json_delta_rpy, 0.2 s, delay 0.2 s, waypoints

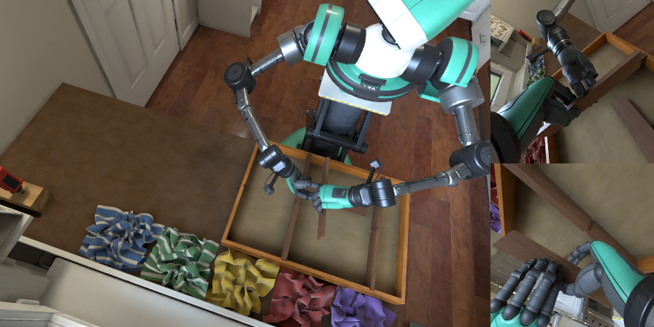R 484 -51 864, 0 100 0, 0 0 -100, 48, tips 15 11 125, 23 74 126, 6 74 125, -10 43 56, -22 42 51. L 519 -39 877, 0 0 -100, 0 100 0, 3, tips 16 -36 124, 23 -54 126, 5 -53 125, -12 -51 121, -27 -51 109. Base. Camera 943 -235 1764, -47 -8 -88, -30 95 7

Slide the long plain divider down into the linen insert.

{"right": {"position": {"x": 0.2, "y": 0.3, "z": 0.1}, "grip": 0.68, "thumb": {"thumb_x": 0.0, "thumb_y": -8.6, "thumb_z": 0.0}, "index": {"index_x": 0.0, "index_y": 12.6, "index_z": 0.0}, "middle": {"middle_x": 0.0, "middle_y": 12.2, "middle_z": 0.0}, "ring": {"ring_x": 0.0, "ring_y": -1.0, "ring_z": 3.0}, "little": {"little_x": 0.0, "little_y": -1.0, "little_z": 2.5}}, "left": {"position": {"x": -0.1, "y": -0.1, "z": 0.1}, "rotation": {"roll": 0.0, "pitch": 0.0, "yaw": 0.1}, "grip": 0.00, "thumb": {"thumb_x": 2.8, "thumb_y": -29.8, "thumb_z": -14.1}, "index": {"index_x": -3.1, "index_y": 18.1, "index_z": -8.3}, "middle": {"middle_x": 0.1, "middle_y": 8.4, "middle_z": -4.1}, "ring": {"ring_x": 0.7, "ring_y": 4.2, "ring_z": -1.8}, "little": {"little_x": -0.7, "little_y": 0.8, "little_z": -0.2}}, "base": {"forward": -0.6, "left": 0.0, "turn_left": 0.0}}
